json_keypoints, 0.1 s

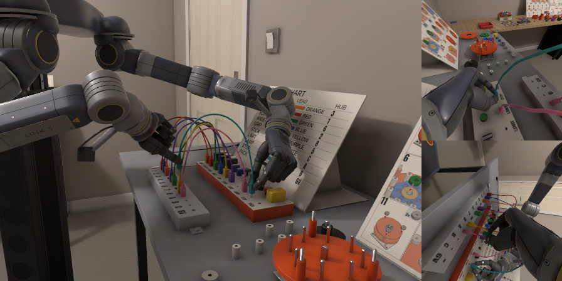R 373 -152 119, 65 37 -67, -50 87 0, 0, tips 15 37 124, 16 58 125, 7 45 62, -10 42 56, -22 42 51. L 550 -130 64, -50 -28 -82, -49 87 0, 0, tips 16 -36 124, 16 -56 125, 7 -45 63, -10 -43 56, -22 -42 51. Base. Camera 554 -814 316, -15 96 -22, 99 15 0
{"right": {"points": [295.2, -195.6, 199.0, 377.7, -160.3, 118.6, 367.7, -143.0, 118.5], "thumb": [15.1, 36.9, 123.8], "index": [15.9, 57.7, 124.7], "middle": [6.7, 45.3, 62.2], "ring": [-10.1, 42.3, 56.0], "little": [-21.9, 41.7, 50.9]}, "left": {"points": [609.8, -96.3, 162.3, 545.0, -121.4, 63.9, 554.9, -139.0, 64.0], "thumb": [16.0, -35.5, 123.6], "index": [16.0, -56.0, 125.3], "middle": [6.6, -45.3, 63.1], "ring": [-10.4, -42.5, 56.0], "little": [-21.9, -41.7, 51.3]}, "base": [0.0, 0.0, 0.000]}

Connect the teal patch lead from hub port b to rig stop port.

{"right": {"points": [295.3, -195.6, 199.1, 377.8, -160.4, 118.7, 367.8, -143.0, 118.6], "thumb": [16.8, 49.0, 119.7], "index": [17.7, 45.9, 120.4], "middle": [6.7, 45.4, 62.2], "ring": [-10.6, 41.8, 56.7], "little": [-21.5, 41.7, 50.9]}, "left": {"points": [608.6, -94.7, 156.4, 543.7, -119.7, 58.1, 553.5, -137.1, 58.1], "thumb": [18.0, -61.4, 112.7], "index": [21.0, -31.0, 113.3], "middle": [6.6, -45.2, 62.9], "ring": [-10.6, -42.8, 55.6], "little": [-21.3, -40.9, 51.6]}, "base": [0.1, 0.0, 0.000]}
